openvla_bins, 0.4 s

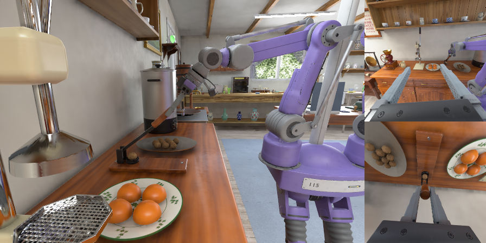R -48 -33 693, -59 77 23, -9 22 -97, 24. L 643 -204 314, -99 12 1, -2 -26 96, 80. Camera 1204, -2 -97 -22

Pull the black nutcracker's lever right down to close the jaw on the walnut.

161 189 138 128 129 126 0 128 128 128 128 128 128 255
